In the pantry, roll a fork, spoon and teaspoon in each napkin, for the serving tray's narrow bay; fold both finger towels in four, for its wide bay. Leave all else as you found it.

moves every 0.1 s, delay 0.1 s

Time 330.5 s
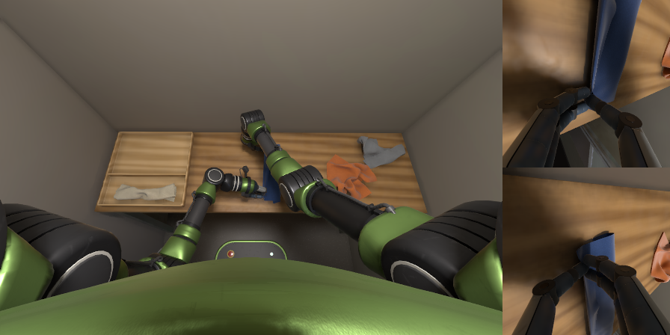C566 R517722372553585500585447495000t500494645i512504647m488504647e535638296 L511723319553585500585447495000t500508645i512497647m488497647e445654242 E500566

hold
R500500499
hold
hold
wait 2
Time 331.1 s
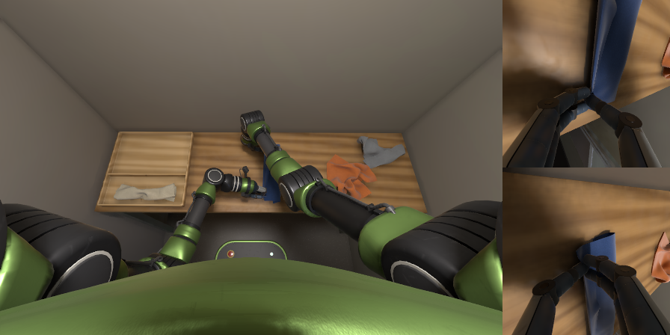C566 R517723372553585500585447495000t500494645i512504647m488504647e535638297 L511723319553585500585447495000t500508645i512497647m488497647e445654242 E500566

hold
L501500498
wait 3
Ri500487494 L501499499t500484492i500513493m500512494
Rt500509494i500494496m500494496 Lt500491494i500506495m500505496
Rt500496499i500506499m500506499 Lt500503498i500494498m500493499
Rt500486500i500514500m500514500 Lt500512500i500485500m500485500
Rt500485501i500516501m500516501 Lt500514502i500484501m500483501
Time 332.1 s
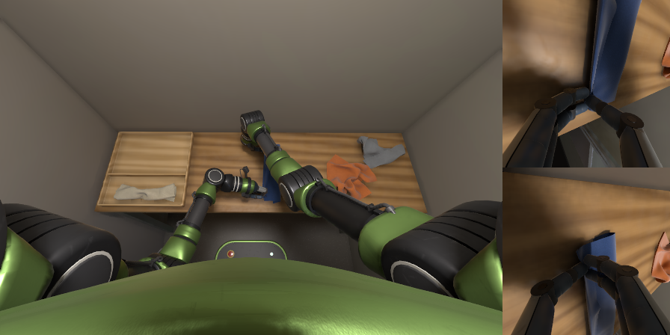C566 R517723372553585500585447495000t500493644i512506646m488506646e535638296 L512723319553585500585447495000t500508644i512494645m488495645e445654242 E500566

Ri500512501 Lt500511502
Ri500505500m500506500 Li500495500m500494500
Rt500499500m500501500 Lt500501500m500498500
hold
hold
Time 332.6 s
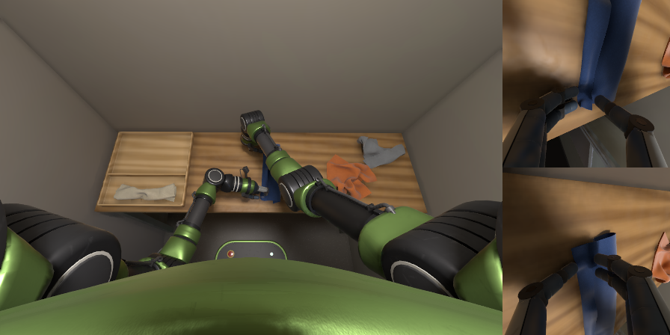C566 R517723372553585500585447495023t500479646i512519647m488519647e535638297 L512723319553585500585447495023t500521646i512481646m488480646e445654242 E500566

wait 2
R496491499500500503500 L498496499500500502500
R494482499500500508500 L495493499500500504500
R502469498500500514500 L491488500500500507500
R516461497500500518500 L490485500500500509500
R533457496500500520500 L491484503500500510500
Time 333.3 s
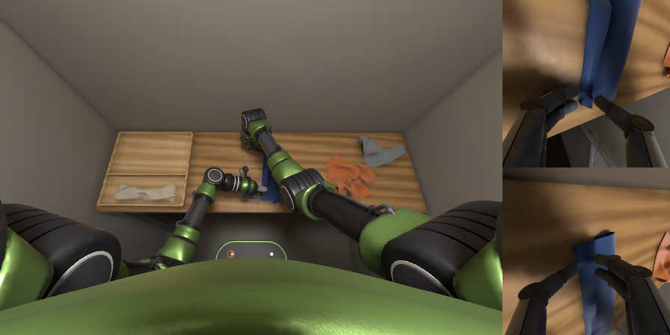C566 R516719372547588500588453495023t500479646i512519647m488519647e537640294 L510721319550586500586450495023t500521646i512481646m488480646e444654241 E500566

R547459495500500520500 L494485505500500511500
R558466494501501516500 L497488508500500511500
R562476493501502512500 L499489510500500510500
R548486494 L500493508500500507500
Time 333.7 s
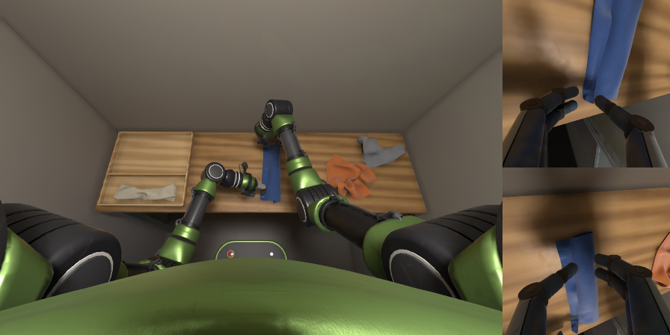C566 R527706371527596501596473495023t500479646i512519647m488519647e548646286 L507717321540591500591460495023t500521646i512481646m488480646e444654241 E500566

R528493495
L500498501500500502500
L499499499
hold
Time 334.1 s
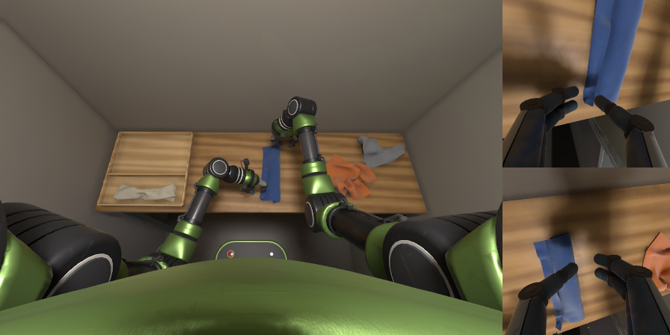C566 R538703370521598501597479493023t500479646i512519647m488519647e552648282 L507715323535594500594465495023t500521646i512481646m488480646e444654243 E500566

R500499499
R511497498501501501500 L500498501500500502500t500508500i500491500m500492500
R531492496501501502500 L500494504500500505500t500517500i500483500m500483500
R550489494502502503500 L501491506500500507500t500522500i500478500m500478500
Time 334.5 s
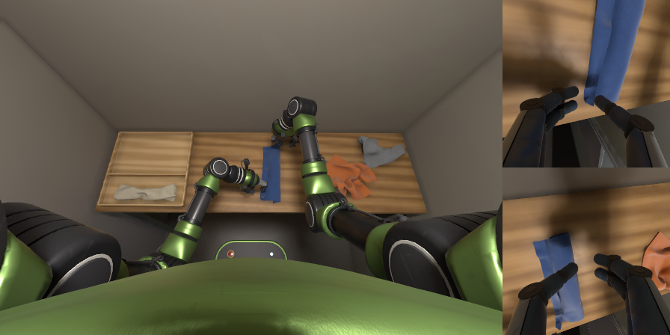C566 R539703370522598501597478493023t500479646i512519647m488519647e553648282 L507715323534594500594466495026t500522646i512480646m488479646e444654243 E500566

R562487492503503504500 L501491507500500507500i500483500
R567487491503503504500 L503493507500500506500
R569489490503504504500 L505495508500500506500
R570489490503503503500 L509496510500500506500
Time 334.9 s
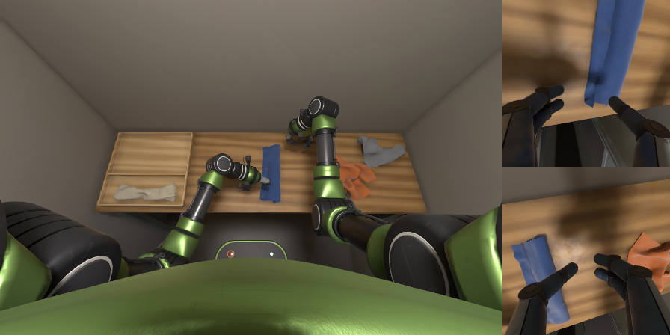C566 R556699368518598503598483490023t500479646i512519647m488519647e558649279 L507713325527596499596473495067t500543646i512459647m488459647e445654245 E500566

R570490490503504503500 L514497514500500507500
R569492489503504502500 L518497518500500508500
R568493490503504501500 L519498521500500509500
R569494490503504499500 L520498522500500509500
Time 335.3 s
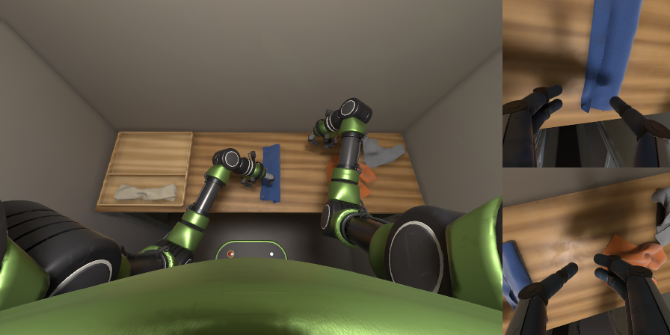C566 R578697365514599506598487485023t500479646i512519647m488519647e564649277 L510712329520598499598480495069t500544646i512457646m488458646e447654251 E500566

R570494489503505499500 L520498521500500509500
R570494489504505498500 L519498520500500509500
R570495488504505498500 L520499520501500509500
R569496489504505498500 L520500520501500508500
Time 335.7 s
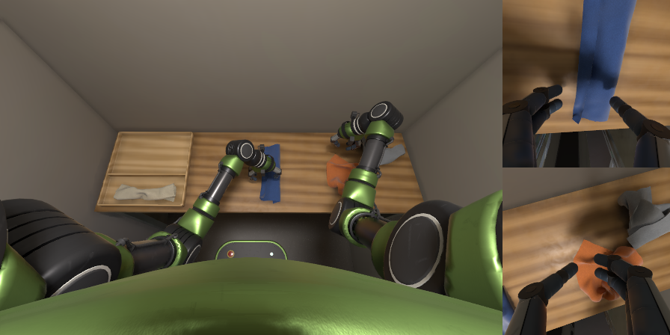C566 R599695363514599509597488480023t500479646i512519647m488519647e571648277 L516712336510599499599490495069t500544646i512457646m488458646e453653261 E500566

R569496489504505498500 L521502519501500507500
R563497490504504499500 L519503517500500505500
R552496491503503499500 L516504513500500504500
R537497494502502499500 L511503509
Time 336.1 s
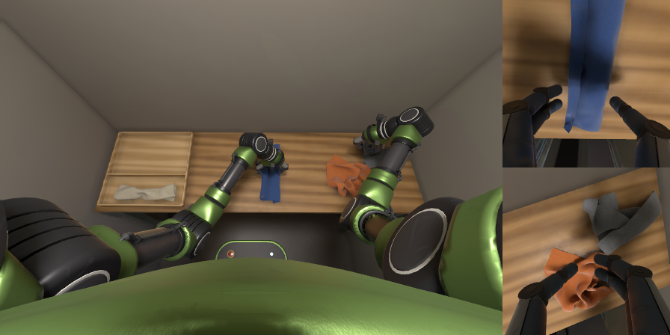C566 R621694360516598512596488475023t500479646i512519647m488519647e578646279 L523713342502600499600498495069t500544646i512457646m488458646e459651270 E500566

R520497496
hold
L499500499
hold
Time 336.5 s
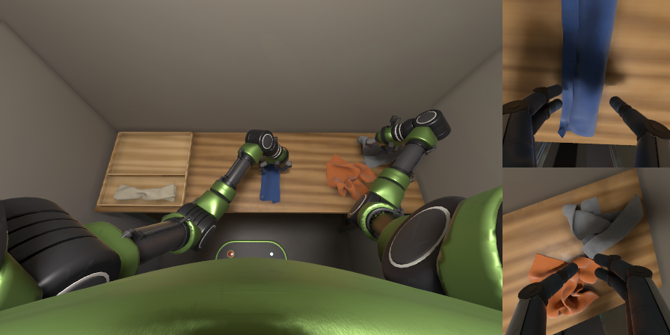C566 R630694358517598514595488473023t500479646i512519647m488519647e582645279 L525714345500600499600500495069t500544646i512457646m488458646e461649273 E500566

hold
hold
hold
hold
L498499499
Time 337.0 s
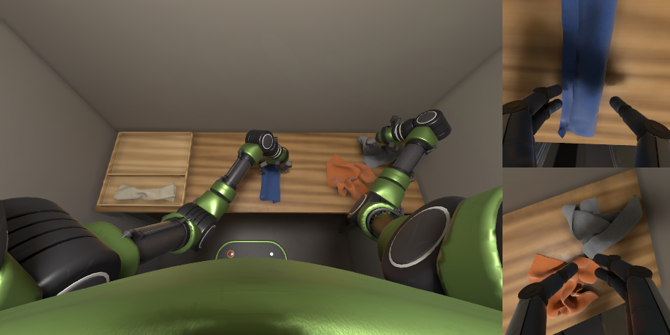C566 R631694358517598514595487473023t500479646i512519647m488519647e582645280 L526714345500600499600500495069t500544646i512457646m488458646e462649273 E500566

hold
hold
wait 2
L499501500t500498500i500502500m500502500
L499503500t500494499i500504500m500504500
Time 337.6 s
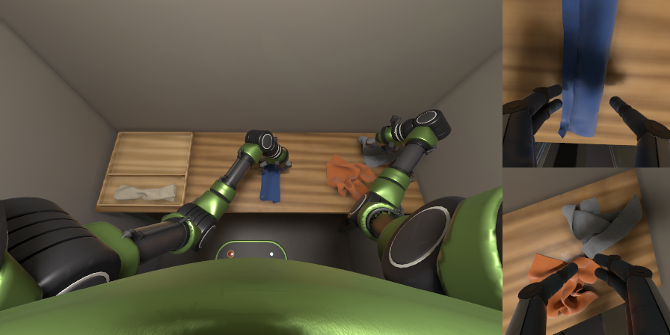C566 R630694358517598514595487473023t500479646i512519647m488519647e582645280 L525714345500600499600500495069t500544646i512457646m488458646e462649273 E500566

L500505500t500498500i500502500m500502500
L500506500i500501500
L500507499
L500507499
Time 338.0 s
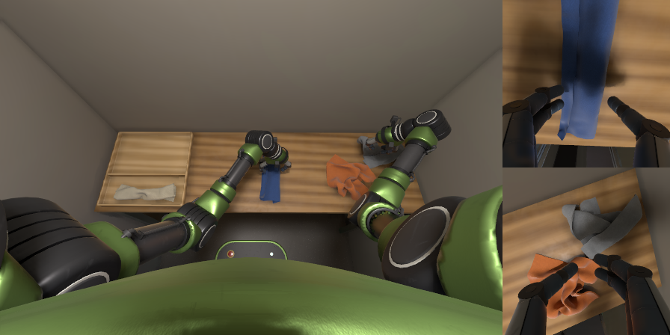C566 R630694358517598514595487473023t500479646i512519647m488519647e582645280 L525715345500600499600500495064t500541645i512460646m488460646e462649273 E500566

L501507499500501500500
L501507500
L501507500
L500507501
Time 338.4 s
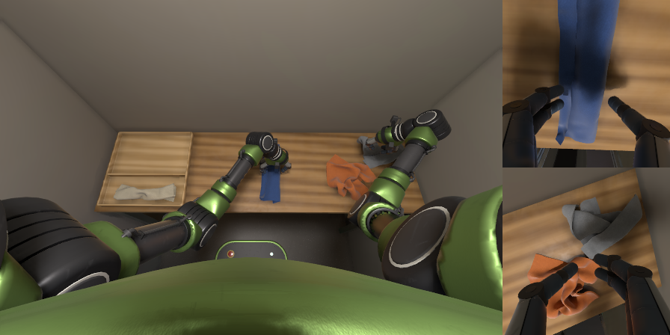C566 R630694358517598514595487473023t500479646i512519647m488519647e582645280 L526718345500600499600500494065t500541646i512460646m488460646e462649274 E500566

L500507500
L500507500
L500507500
L500507500
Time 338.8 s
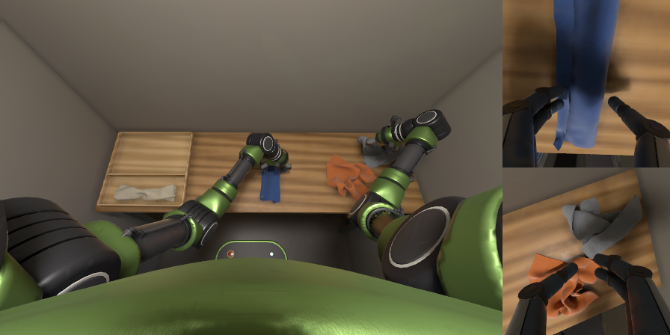C566 R630694358517598514595487473023t500479646i512519647m488519647e582645279 L526720345500600499600500494065t500541646i512460646m488460646e463649275 E500566

L500508500
L500507501
L501507500500501500500
L501507501
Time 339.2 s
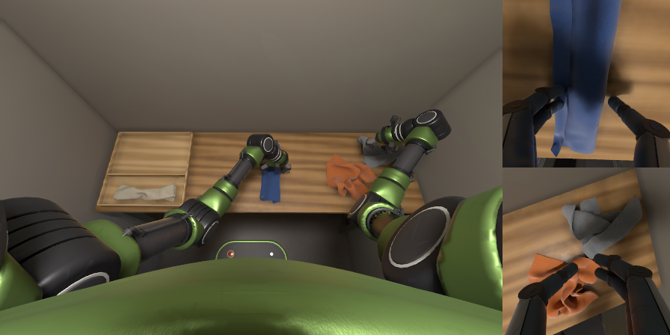C566 R630694358517598514595487473023t500479646i512519647m488519647e582645280 L526723346500600499600500494065t500541646i512460646m488460646e463648276 E500566

L501506500
hold
hold
hold
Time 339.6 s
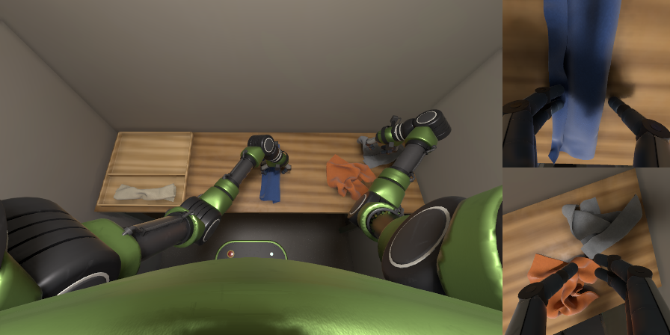C566 R630694358517598514595487473023t500479646i512519647m488519647e582645279 L527725346499600499600500493065t500541646i512460646m488460646e464648277 E500566

hold
L499499499t500495500i500505500m500505500
hold
Lt500495500i500505500m500505500
Lt500495500i500505500m500505500
